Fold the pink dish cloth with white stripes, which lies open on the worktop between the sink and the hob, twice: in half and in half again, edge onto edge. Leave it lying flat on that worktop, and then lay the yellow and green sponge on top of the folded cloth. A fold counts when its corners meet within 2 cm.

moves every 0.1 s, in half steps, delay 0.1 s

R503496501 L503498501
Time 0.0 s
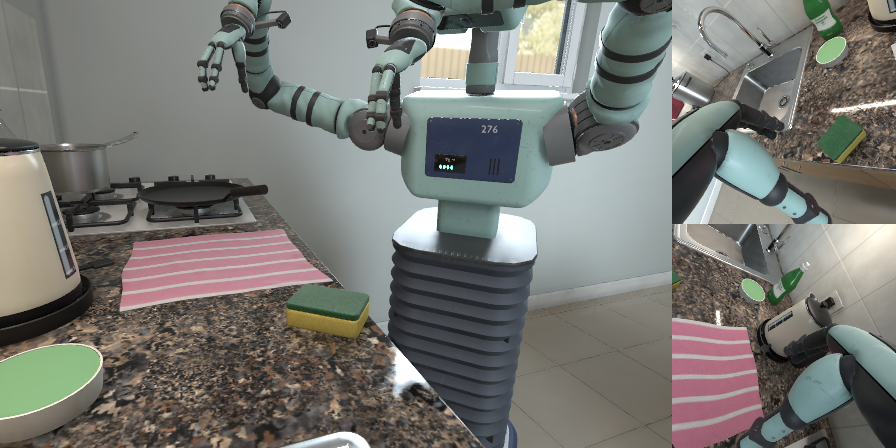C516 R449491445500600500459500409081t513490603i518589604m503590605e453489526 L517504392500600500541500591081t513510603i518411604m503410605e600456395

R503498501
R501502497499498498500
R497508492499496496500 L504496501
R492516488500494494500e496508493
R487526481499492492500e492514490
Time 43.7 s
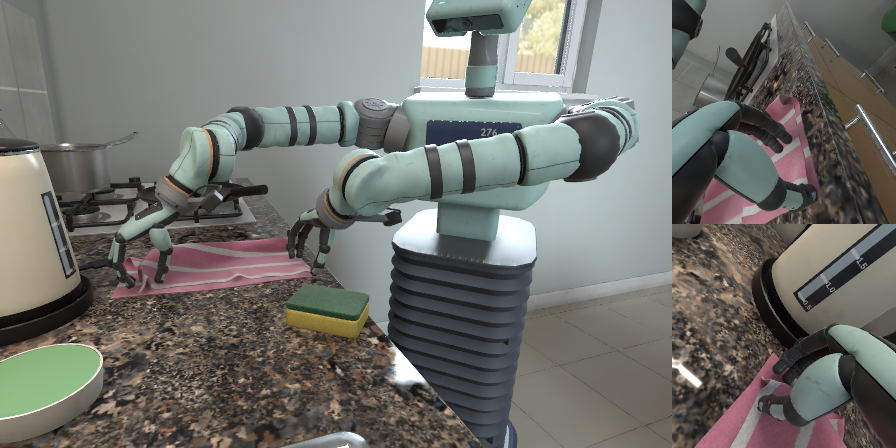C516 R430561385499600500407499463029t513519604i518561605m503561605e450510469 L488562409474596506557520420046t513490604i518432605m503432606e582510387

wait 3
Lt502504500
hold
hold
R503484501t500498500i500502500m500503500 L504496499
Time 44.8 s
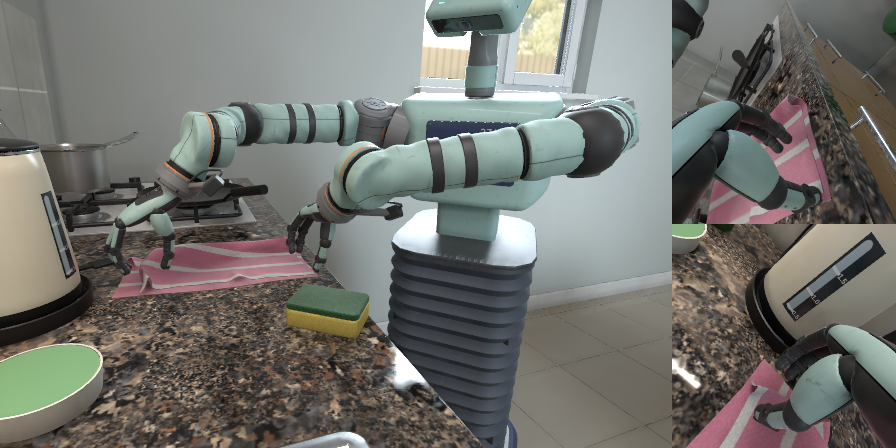C516 R432554385499600499407499463039t512514604i518565605m503565605e449508470 L488558408474596506557520420049t515494605i518432605m503432606e582508386

R521470514 L506474498
R515484508i500502500 L504486499
Rt500499500
Lt500499500
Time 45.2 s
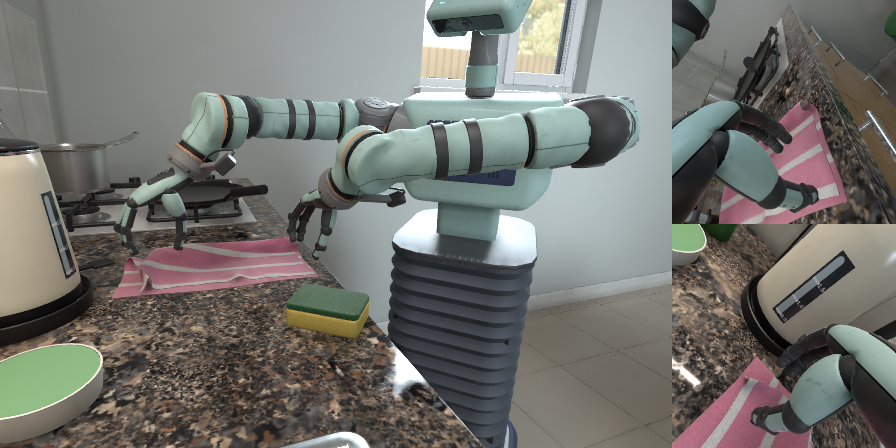C516 R435549387499600499407499463045t513510604i518568605m503569605e449505472 L488554407474596506557520420046t513491605i518432605m503432606e583505386

hold
Rt500497500i500502500m500502500
R503498503501496497500t500492500i500508500m500508500 L503498503497500497500
R503502503503490495500t500498500i500502500m500502500 L499502504494498496500
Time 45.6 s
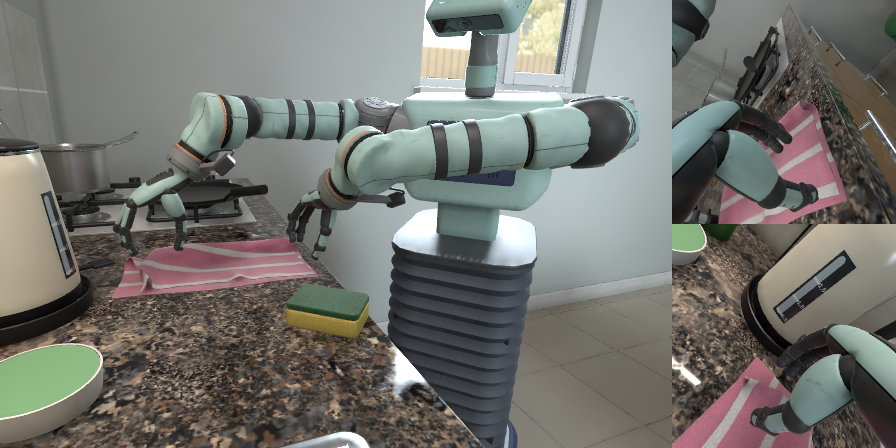C516 R435549387499600500407499463048t513509604i518569605m503570605e449504472 L488554407474596506557520420046t513490605i518432605m503432606e583505386

R501508504504488492500t500494500i500506500m501506500 L496506508492498494500
R501510504504488492500t500491500i500509500m501509500 L495510510490498495500
R503510503504488492500t500488500i500510500m500512500 L492516513492498494500
R503510503504488492500i500509500 L492520513492498494500
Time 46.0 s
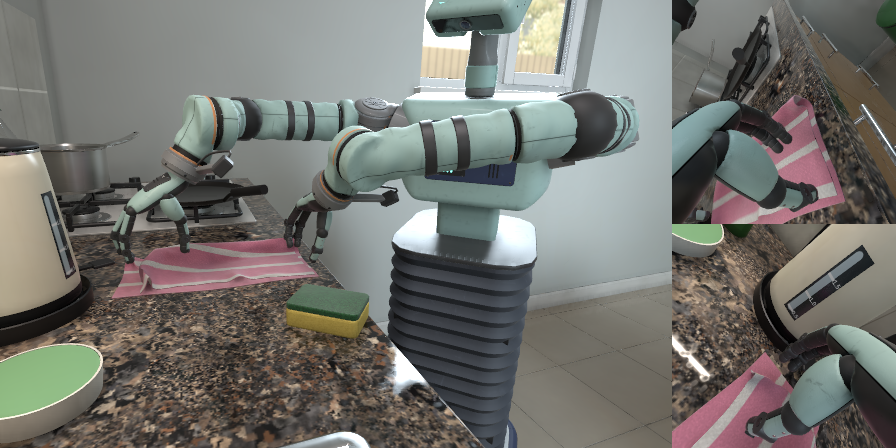C516 R435551388505600503411506455066t513500605i518579605m504579605e448505473 L487557408478598499559513420046t513490605i518432605m503432606e580503388

R503508503504488492500 L495520510492498494500
R503504503502488493500 L496518508492500494500
R508510506503492495500 L499516504
R515518506 L503514503497500499500
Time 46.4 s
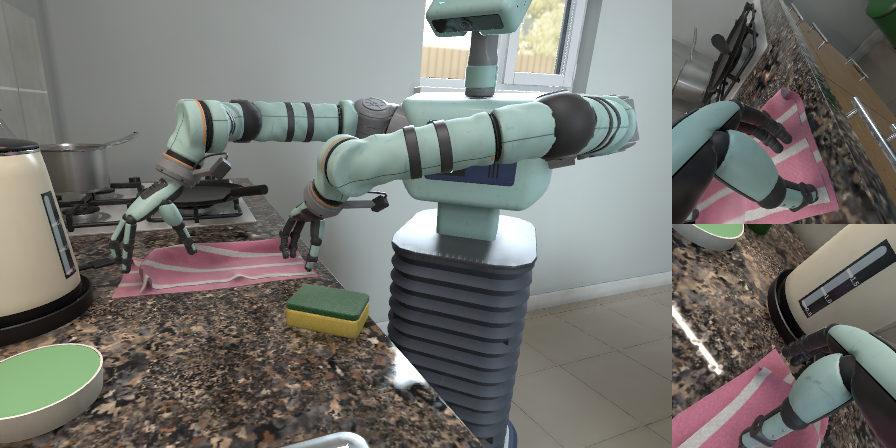C516 R435554389510599506416512447079t513494604i518586605m503585605e448507474 L485562410483598494559505420046t513490605i518432605m503432606e576503392

R520516508 L505508503
R522510510 L504506501
R520506508
R515506506
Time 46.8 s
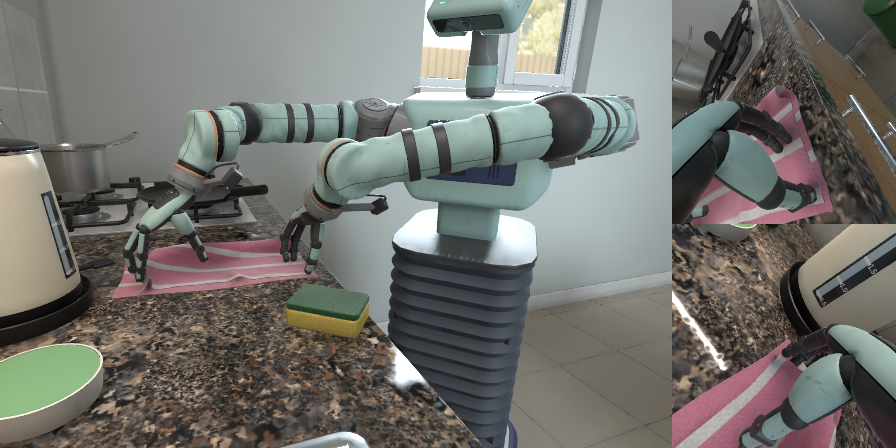C516 R439558390510599507416512447079t513494604i518586605m503585605e448508475 L485563410483598493560504420045t512490604i518432605m503432606e575504393

R509510503
R507516502
R504514501 Lt502500500
R502510499
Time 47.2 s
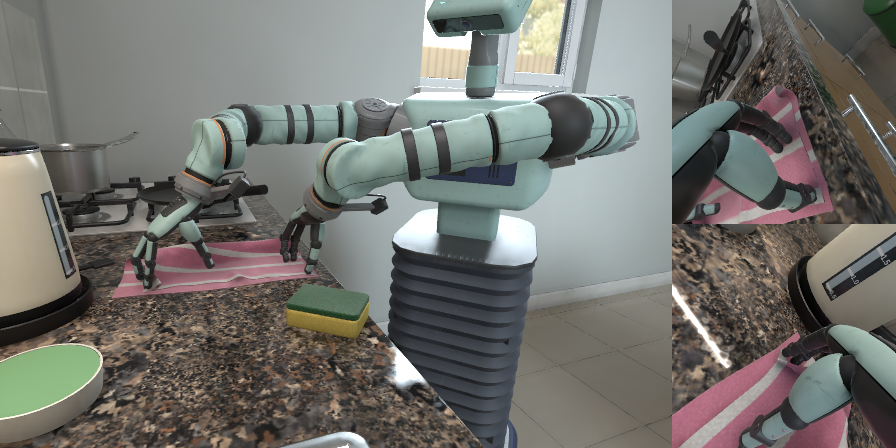C516 R441561391510599507416512447079t513494604i518586605m503585605e448509475 L485563410484598492560504420045t512490604i518432605m503432606e575504393

hold
hold
R495502497500500500500
R490500495i500499500
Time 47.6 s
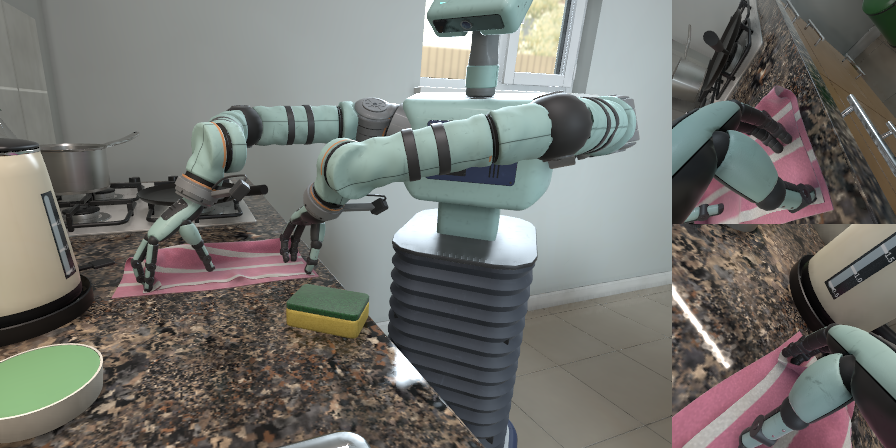C516 R441562391510599507416512447079t513494604i518585605m503585605e448510475 L485563410484598492560504420046t512490604i518432605m503432606e575504393

R483500493m501502501 Lt503500500
R478500490i500500499 Lt503500501
R475500489m501504500
R473502490i500502499m500505500
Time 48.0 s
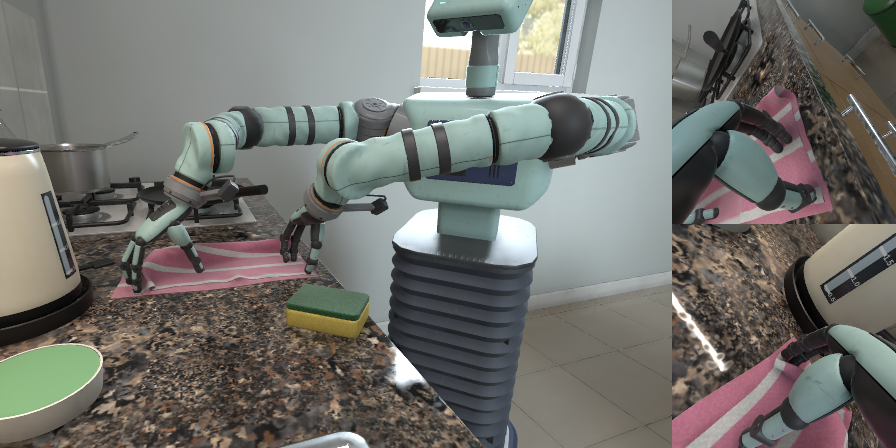C516 R436562389510599506416512447077t513494604i518584605m504582606e448510474 L485563410483598492560504420045t512490604i518432605m503432606e575504393

R475502489m500506500
R479502492i500501500m499507500 Lt504500500
R488502496m499508500
R496502499
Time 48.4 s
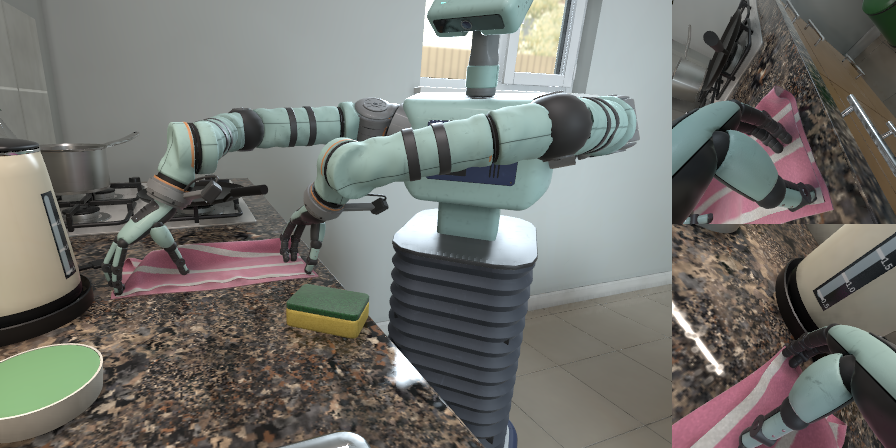C516 R431562387510599506416512447078t513494604i518585605m504582605e449511472 L485563410483598492559504420045t512490605i518432605m503432606e575504393

Rm499508499
Rm499508499
Rm499508499
hold
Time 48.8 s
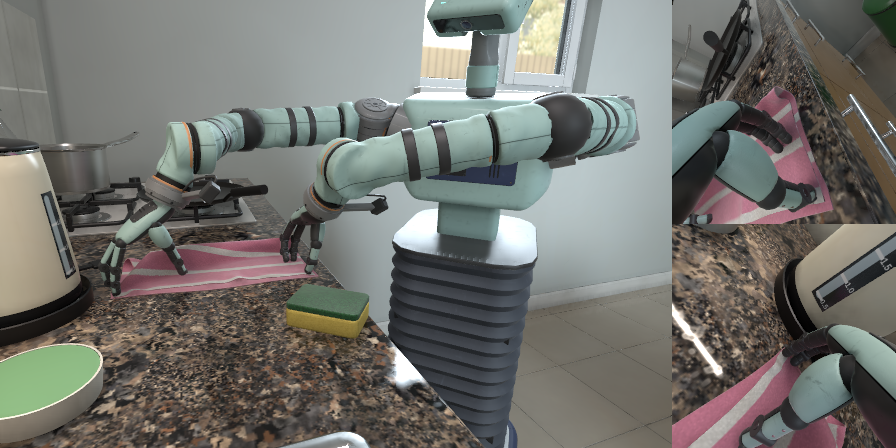C516 R431562387510599506416511447079t513494604i518585605m503585605e449511472 L485563410483598492559504420045t512490604i518432605m503432606e575504393

Lt504500500
hold
Rm500505500
Lt505500501
R497502499m500504500
R493500498
R496498499500496500500
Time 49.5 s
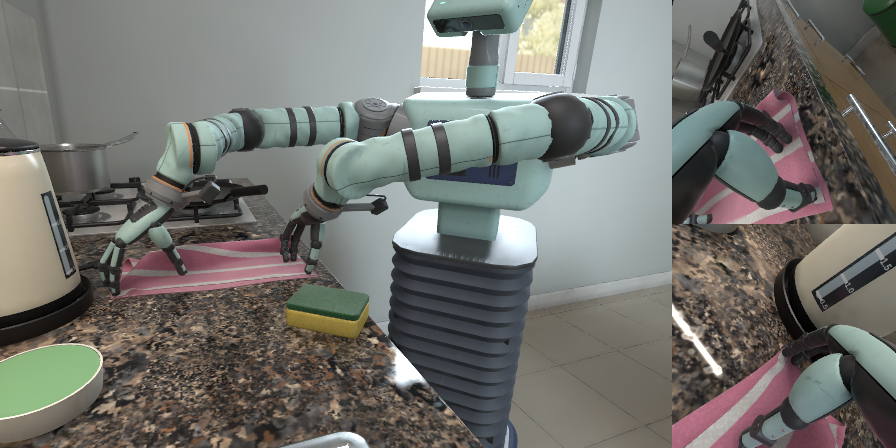C516 R431562387509599506416511447080t513494604i518586605m503586605e449511471 L485563410483598492559504420045t512490605i518432605m503432606e575504393

R500494500500490500500t500502500i500497500m500501500e499494504
R504486501498472501500t500508500i500491500m500492500e496492512
R507478502497452503500t500512500i500487500m500488500
R507470508496442506500t500511500i500487500m500488500
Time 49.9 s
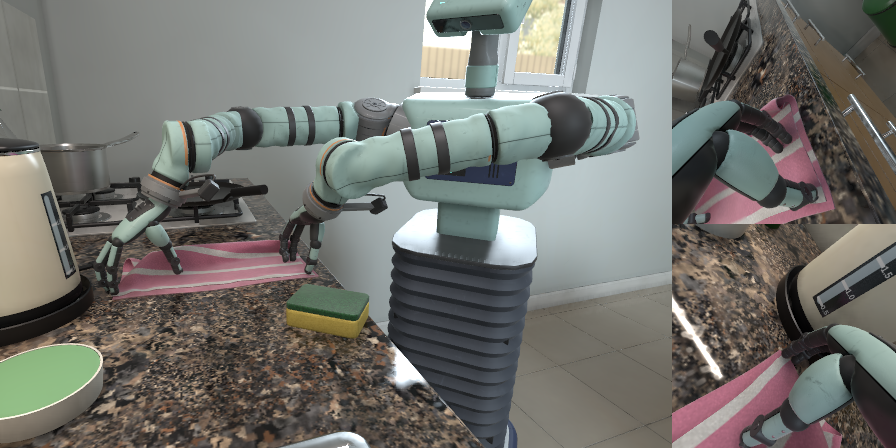C516 R430561386508599507422511438075t513496605i518582605m503587605e448510473 L485563410484598492559504420045t513490605i518432605m503432606e575504393

R504466513494440506500t500511500i500488500m500488500 L503506503
R500468519496440506500t500505500i500494500m500488500 Lt504501500
R496474525496440506500t500505500i500495500m500490500
R490480528496440506500t500504500m500495500 Lt504500500
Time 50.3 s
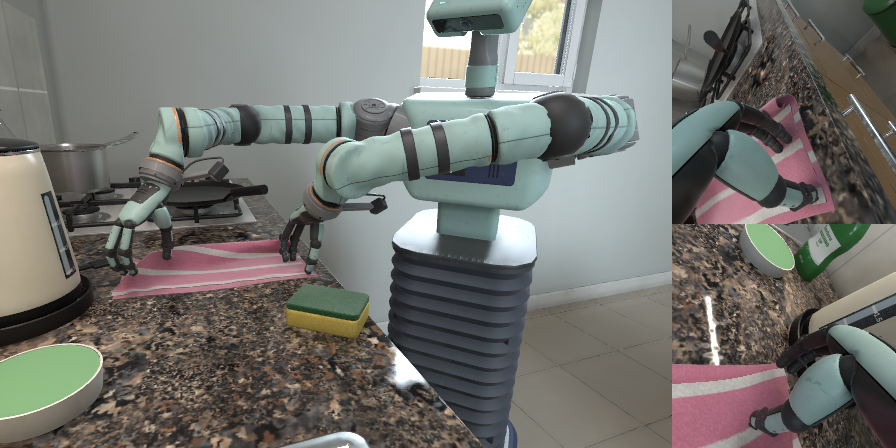C516 R431555389501600505457505410047t513509605i518567605m503571605e446509482 L485563410484598492559504420046t513490605i518432605m503432606e575504393

R487486530496440506500m500497500
R483492527496440506500t500501500m500499500 Lt504499500
R478498522496440506500t500506499i500495499m500497499
R478502516496440506500t500501500i500500501m500499500
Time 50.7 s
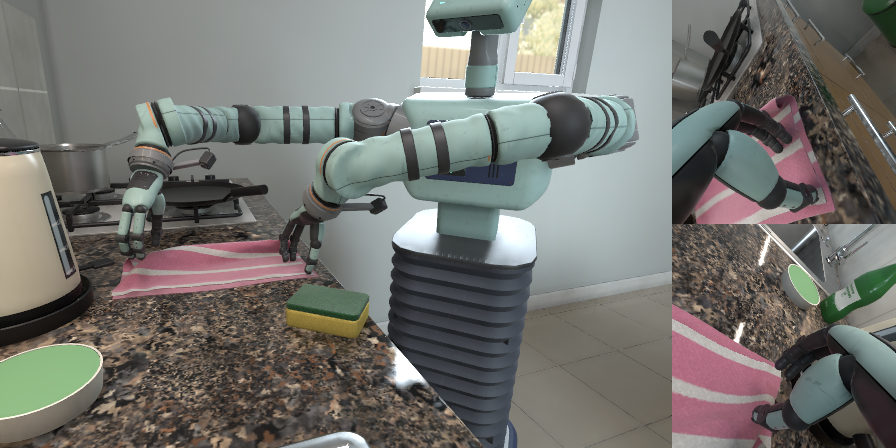C516 R427552395494600500501501400040t513513605i518565605m503565605e445510489 L485563410484598492559504420046t513491605i518432605m503432606e575504393

R483502512496440506500i500501500
R489502510496456506500m500501500
R494502506497476503500i500501500m500501500
R499500503501490502500 Lt503498500
